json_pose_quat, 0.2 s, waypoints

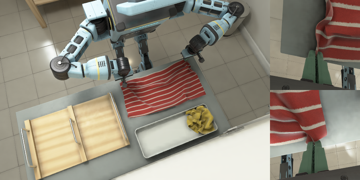R 340 -198 33, -7 0 -100, 0 -100 0, 2. L 342 243 32, -7 0 -100, 1 -100 0, 2. Base. Camera 829 -350 1205, -32 16 -94, 35 94 4
{"right": {"position": [0.340, -0.198, 0.033], "rotation": [0.000, 0.999, 0.001, -0.035], "gripper": 0.002}, "left": {"position": [0.342, 0.243, 0.032], "rotation": [0.001, -0.999, -0.003, 0.036], "gripper": 0.002}, "base": [0.000, 0.000, 0.000]}

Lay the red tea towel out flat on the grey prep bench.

{"right": {"position": [0.336, -0.198, 0.028], "rotation": [0.000, 1.000, 0.001, -0.017], "gripper": 0.000}, "left": {"position": [0.339, 0.243, 0.028], "rotation": [0.001, -1.000, -0.002, 0.020], "gripper": 0.000}}
